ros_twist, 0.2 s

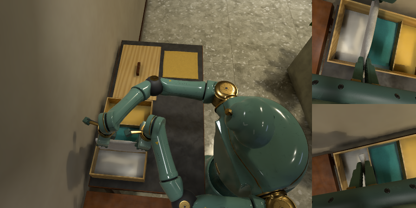R 673 -202 977, 30 -10 -95, -32 -95 0, 7. L 521 -152 976, 36 -12 -93, -32 -95 0, 6. Base. Camera 531 238 1958, -12 -50 -86, -97 23 0

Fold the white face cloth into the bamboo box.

right_twist: {linear: {x: 0.006, y: -0.004, z: -0.009}, angular: {x: 0.00, y: 0.00, z: 0.00}}
right_gripper: {position: 0.007}
left_twist: {linear: {x: 0.006, y: -0.003, z: -0.012}, angular: {x: 0.00, y: 0.00, z: 0.00}}
left_gripper: {position: 0.007}
cmd_vel: {linear: {x: 0.000, y: 0.000}, angular: {z: 0.00}}
